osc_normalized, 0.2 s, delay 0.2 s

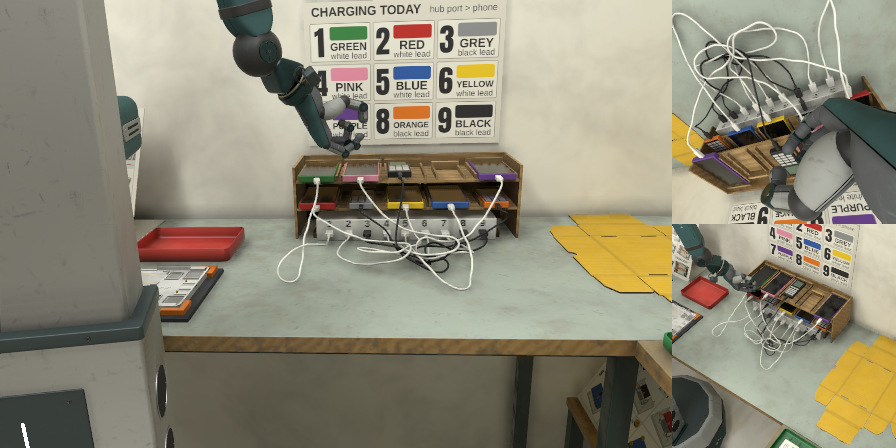R 266 -465 1057, 24 -97 -10, 25 16 -95, 9, tips 18 30 107, 18 64 108, 7 44 74. Base. Camera -713 -262 1178, 95 -14 -29, -15 -99 -3

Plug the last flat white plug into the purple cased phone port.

[0.084, 0.084, -0.056, 0.138, 0.073, 0.034, 0.80, 0.000, 0.000, 0.000, 0.000, 0.000, 0.000, 0.000, 0.000, 0.000, 0.000, 0.000, 0.000]
